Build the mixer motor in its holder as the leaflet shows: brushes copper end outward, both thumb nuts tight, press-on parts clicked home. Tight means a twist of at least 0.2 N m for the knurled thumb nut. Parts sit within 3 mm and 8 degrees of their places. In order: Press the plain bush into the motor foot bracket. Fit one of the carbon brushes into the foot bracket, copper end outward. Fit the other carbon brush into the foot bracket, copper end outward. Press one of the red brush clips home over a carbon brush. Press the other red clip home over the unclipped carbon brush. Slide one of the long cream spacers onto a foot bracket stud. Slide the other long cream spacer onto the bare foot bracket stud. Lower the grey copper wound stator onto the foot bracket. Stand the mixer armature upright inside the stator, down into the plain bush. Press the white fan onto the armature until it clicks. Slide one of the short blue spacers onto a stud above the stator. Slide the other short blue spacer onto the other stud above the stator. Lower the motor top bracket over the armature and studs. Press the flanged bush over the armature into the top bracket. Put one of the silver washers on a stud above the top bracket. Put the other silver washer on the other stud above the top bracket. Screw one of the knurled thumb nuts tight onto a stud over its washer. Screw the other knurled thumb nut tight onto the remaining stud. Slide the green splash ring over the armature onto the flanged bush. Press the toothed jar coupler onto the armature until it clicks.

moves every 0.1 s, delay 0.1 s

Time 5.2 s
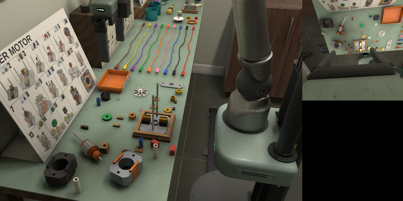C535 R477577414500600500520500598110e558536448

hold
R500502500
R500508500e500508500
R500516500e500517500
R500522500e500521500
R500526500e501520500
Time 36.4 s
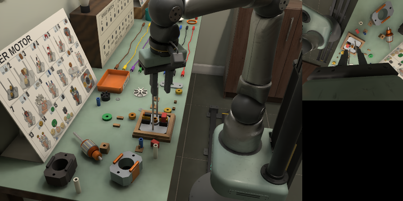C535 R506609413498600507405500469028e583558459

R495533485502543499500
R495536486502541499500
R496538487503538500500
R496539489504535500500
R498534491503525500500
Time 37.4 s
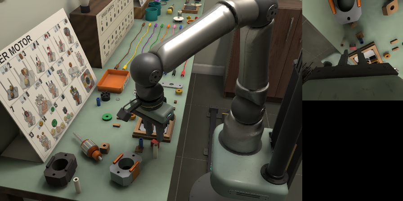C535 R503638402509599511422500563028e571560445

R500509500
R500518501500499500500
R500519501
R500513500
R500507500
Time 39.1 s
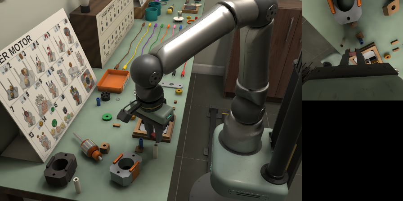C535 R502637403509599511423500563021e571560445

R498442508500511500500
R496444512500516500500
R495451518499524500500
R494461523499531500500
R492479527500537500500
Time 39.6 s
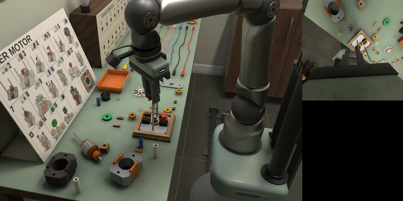C535 R501607410510599506447500585021e573559449

R492498530500540500500
R493520528500537499500
R493538523500531499500
R494550516500522499500
R497553510500513499500
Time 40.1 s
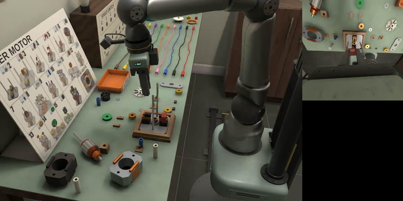C535 R496616424513599498511500599021e574559453

R499545504500507500500
R500532502
R500516501
R500505500
hold
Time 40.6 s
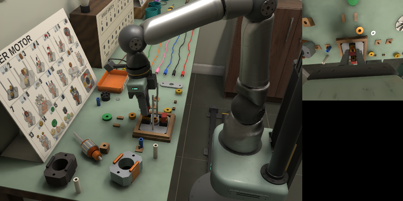C535 R496634426513599497520500598021e573559452

hold
R500497500499500496500
R501494500498500491500
R501495499497500486500
R501498499497500484500
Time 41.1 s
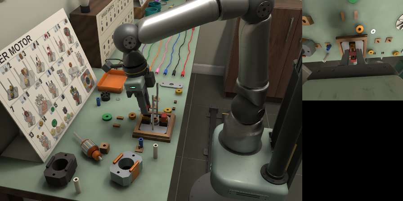C535 R496632426522597495520500598021e571559451

R500502500497500485500
R501503500498500489500
R501502500499500494500
hold
R500500500
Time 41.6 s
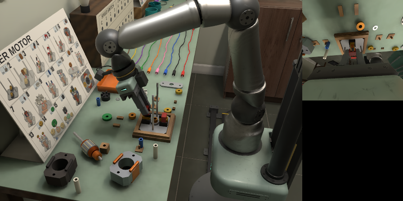C535 R497632426542590492520500598021e560562446

hold
R500500500500500501500
R500498500501500505500
R499497500502500510500
R499499500503500515500
R498501501504500516500
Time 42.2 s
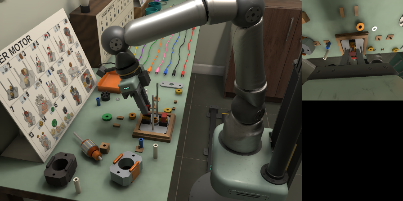C535 R496632426532595493520500598021e563561447

R499502500503500514500
R499504500502500510500
R500503500501500506500
hold
hold
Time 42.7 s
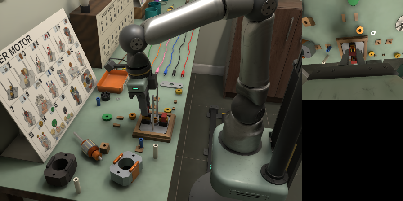C535 R496633426513599497520500598021e574559453

hold
R500502501
R500505501501500499500
R500507500
R500508499
R500508500
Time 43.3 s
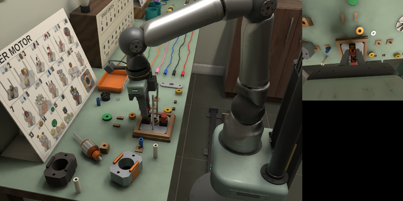C535 R496635426513599498520499598021e573559452

R500508500
R500505500
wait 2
R500501500
R500500500500500500515
R500500500500500500507
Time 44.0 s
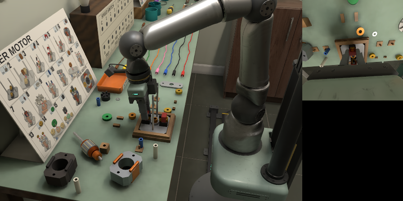C535 R496637426514599498520499598021e572559452

hold
R500499500
hold
hold
hold
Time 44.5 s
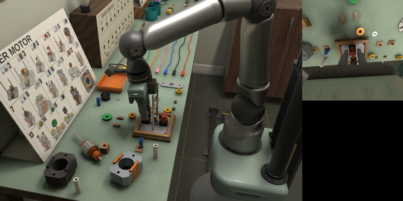C535 R496637426514599498520499598028e572559452

R500488500
R500474499
R501460498500498500500
R501451496501495500500
R502450490502489500500
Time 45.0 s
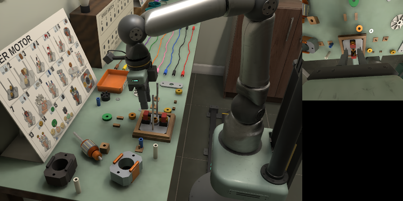C535 R496623425513599498518499598028e574559453

R503456482502482499503
R505472474503474497500
R506489469504468495496
R506506466504466494500
R506518468504466494500
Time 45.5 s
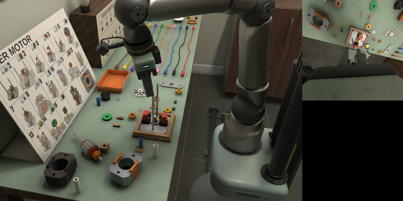C535 R499608412516598511472494596026e570560448

R506526469503468493500
R506530471503470493500
R505533472503472493500
R505533475502476492500e489508478
R503529482501483494500
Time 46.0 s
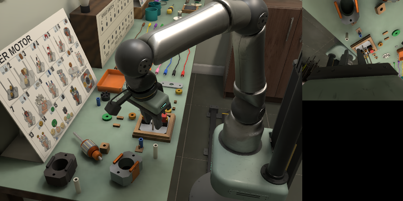C535 R502623396518595527423496564026e563563438

R503521489501489496500
R501511496
R500503499500499500500
hold
R500500500
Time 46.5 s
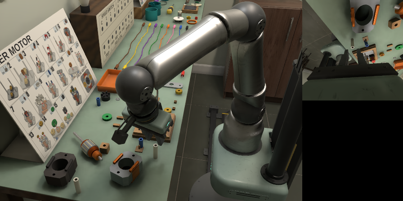C535 R503631392519593531415500552026e560565432

R500502500
R500510500
R500519501
R500519501
R500514500
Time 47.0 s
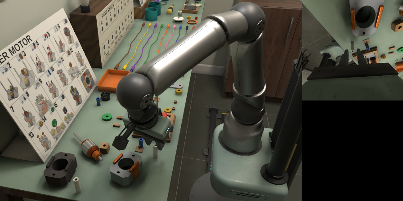C535 R503636392519593531415500552026e560565432

R500507500
hold
R500500500
R500500500500500500483
R500500500
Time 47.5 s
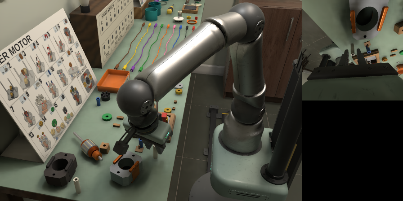C535 R503639392519593531415500552026e559565431

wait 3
R500500500500500500496
hold
hold
R500488500499499500500
R500474501499496500500
R500463505497488500500
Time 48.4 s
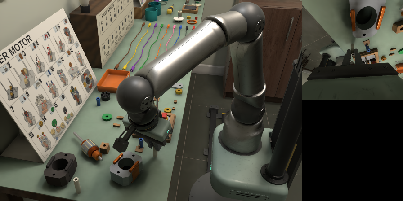C535 R503635392518594530414500551011e560565432

R499458509494479500500
R499459513493472500500
R499464515493467500500
R499469516494463501500
R499472518495460502500
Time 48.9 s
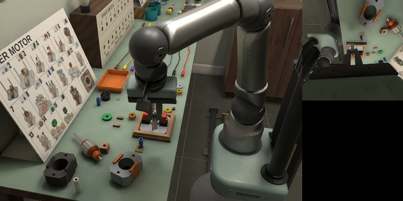C535 R502614399504597525400503503011e567561441

R499476518496459503500
R499479518498458504500
R499481518501457504500
R499484519503456505500
R499488519504457507500
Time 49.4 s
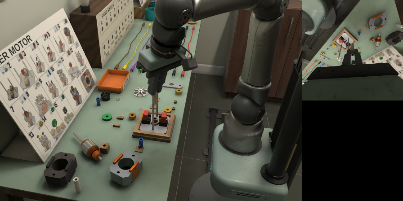C535 R502602409481597515429497430011e581558454

R499492518505459507500
R499501513505469505500
R500507508504481504500e511502515
R500506504502491502500
hold
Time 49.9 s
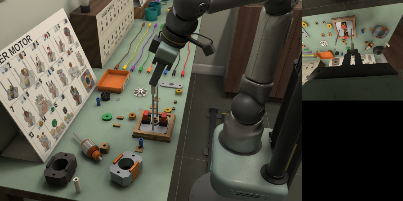C535 R501601416465593507479500402011e593558465

hold
R500500500500500500500
hold
R500502500
R499504500
R499506501
R500510501501500500500
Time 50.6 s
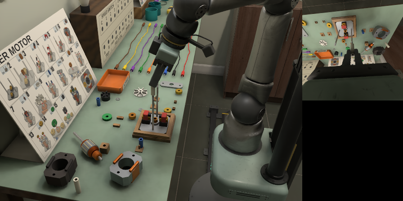C535 R501602416465593507480500402011e593558466

R501519500
R500528499
R500532500
R500534500
R500534500
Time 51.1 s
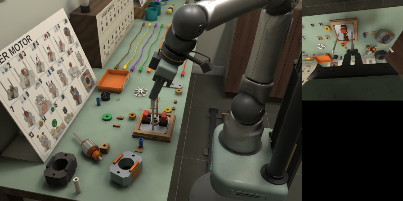C535 R501614416465593508480501402011e594559466

R500534500
R501531500
R501527500
R500519500
R500511500
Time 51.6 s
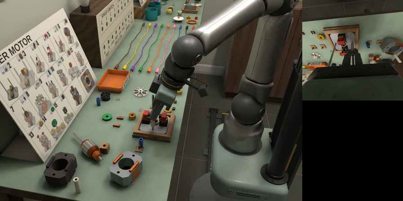C535 R501632416465593508480501402011e593558465

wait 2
R500501500
hold
R500501500500500500515
R500501500500500500507
hold
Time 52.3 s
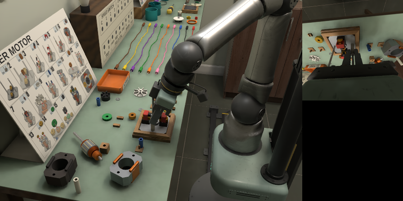C535 R501635416465593508480500402013e592558464

R500499500
hold
hold
hold
R500487500
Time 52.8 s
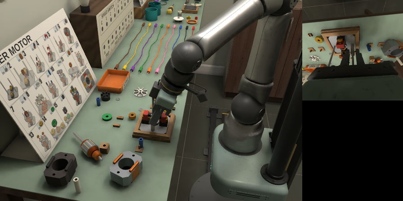C535 R501635416465593508480500402018e592558464

R500473500
R500462500
R499457500
R498454498
R495457494500500500505
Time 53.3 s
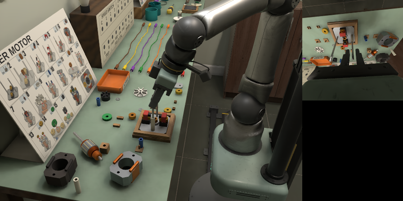C535 R501617416464593507480500402018e594559466

R481474478
R466494462
R460508455
R460514455500500500508
R460518454
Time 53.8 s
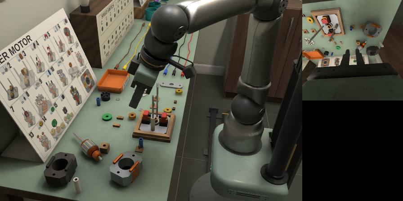C535 R487609400465593508480501402018e580558453

R460521454
R461523456
R462525457e462521459
R463527457
R466528459
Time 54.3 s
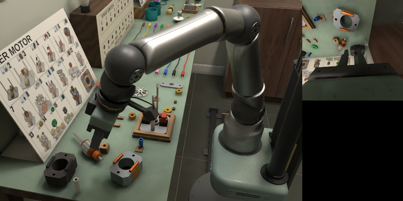C535 R466620375465594508480501402026e557566431

R474526471
R484522483
R492513492499500501500
hold
hold
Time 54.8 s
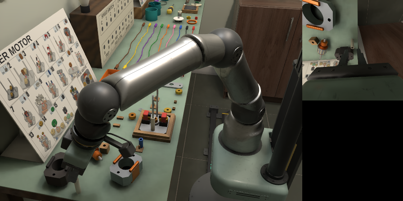C535 R456631363465593507480500402026e544577418

hold
R500510500
R500519501
R500520500
R500514500
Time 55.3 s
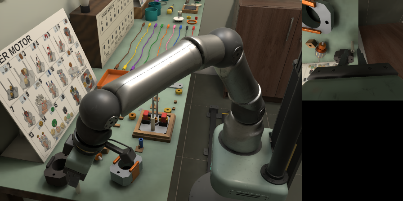C535 R456636363465593507480500402026e544577418

R500508500
hold
hold
R500499500500500500482
hold
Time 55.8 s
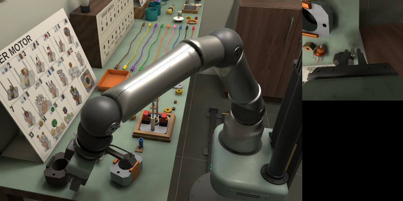C535 R456639363465593507480500402021e544577418

R500500500
hold
R500500500500500500497
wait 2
R504490505
R510478513
R519471526
R527470537
